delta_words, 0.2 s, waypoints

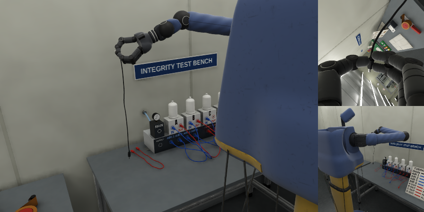R -207 157 1243, -91 38 -19, 41 68 -61, 4, tips 0 -15 159, 15 11 159, -15 14 161. Base. Camera 799, -2 32 95, 100 6 0

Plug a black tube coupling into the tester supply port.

R right 0 close 4t500519487i500487492m500483490 B500500500
